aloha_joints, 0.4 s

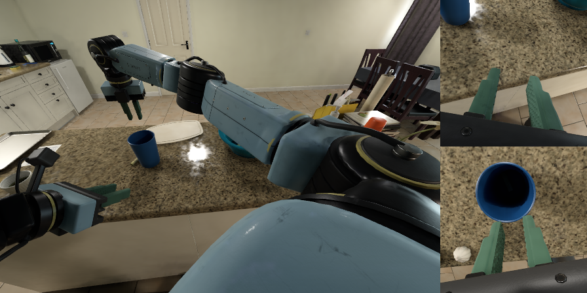R joints 92 19 -74 35 -106 97 -125, 643 -274 258, 9 -5 -99, -65 -76 -2, 23. L joints 99 25 -107 118 -122 30 43, 400 -86 223, 26 -72 -64, -94 -34 0, 32. Torso joints 418. Camera 75 -66 540, 49 -60 -64, -78 -63 0
[1.727, 0.445, -1.870, 2.055, -2.121, 0.529, 0.747, 0.29, 1.605, 0.325, -1.297, 0.613, -1.858, 1.685, -2.178, 0.21, 0.418]

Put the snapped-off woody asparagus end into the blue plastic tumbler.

[1.727, 0.445, -1.869, 2.056, -2.121, 0.530, 0.747, 0.29, 1.608, 0.325, -1.294, 0.606, -1.853, 1.690, -2.184, 0.21, 0.418]
